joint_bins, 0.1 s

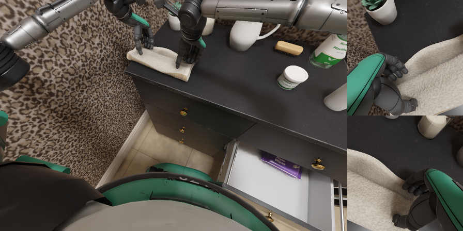R joints 102 7 -102 77 74 -71 96, 546 98 878, -21 25 -94, 92 -27 -28, 55, tips 15 12 124, 21 82 125, 4 82 125, -12 83 122, -28 85 109. L joints 79 52 -69 79 81 -70 13, 593 268 876, -30 -10 -95, -93 24 27, 54, tips 15 -12 124, 21 -82 125, 4 -81 125, -12 -82 122, -28 -85 110. Torso joints 221. Base. Head 14 55. Camera 131 17 1250, 43 14 -89, 24 -97 -4

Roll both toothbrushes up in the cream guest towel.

128 130 128 128 129 128 125 148 128 128 128 128 128 128 128 128 128 128 128 128 128 128 128 128 126 128 127 127 128 130 149 128 128 128 128 128 128 128 127 128 128 128 128 128 128 128 128 128 128 128 128 128
